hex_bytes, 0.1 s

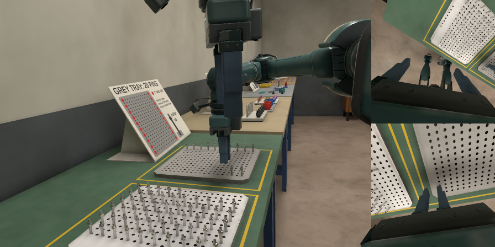R 90 248 755, 0 100 0, 35 0 94, 20. L 53 50 393, 0 100 0, 3 0 100, 110. Base. Camera 319, -1 19 98, 100 7 0

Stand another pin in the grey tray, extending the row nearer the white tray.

88E6FF7F1800800800D0C800800800800800800000800800800
